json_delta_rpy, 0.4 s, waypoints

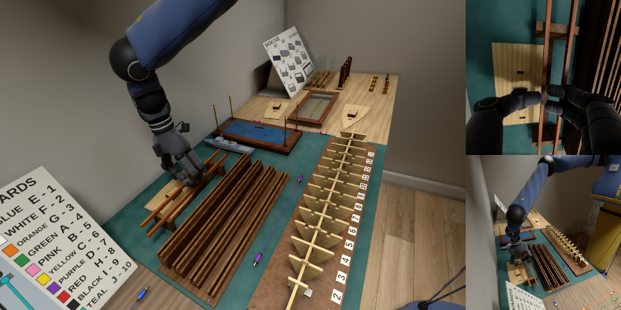R 923 -71 55, -14 3 -99, -97 20 15, 5, tips 0 -14 159, 15 14 160, -15 13 160. Base. Camera 571 337 509, 34 -73 -59, -93 -34 -12

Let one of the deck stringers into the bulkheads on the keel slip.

{"arm": {"grip": 0.00, "thumb": {"thumb_x": 0.0, "thumb_y": 5.0, "thumb_z": 0.1}, "index": {"index_x": 0.0, "index_y": -7.0, "index_z": 0.2}, "middle": {"middle_x": 0.0, "middle_y": -7.0, "middle_z": 0.2}}}
